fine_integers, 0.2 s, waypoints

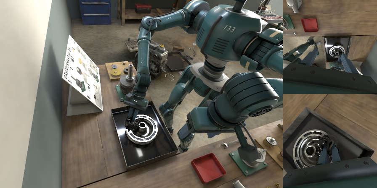R 583 63 71, 41 35 -84, 64 -77 -1, 12. L 534 346 334, -8 -19 -98, 91 -42 0, 76. Base. Camera 819 443 699, -42 -58 -70, -86 49 11
58317,6255,7104,-26743,-9602,-7739,1205,53447,34619,33428,25446,16187,-2622,7551,0,0,0

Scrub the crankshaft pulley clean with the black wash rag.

60647,10531,6709,-26850,-9595,-7681,756,53517,34673,33358,25443,16185,-2645,7551,5,3,1
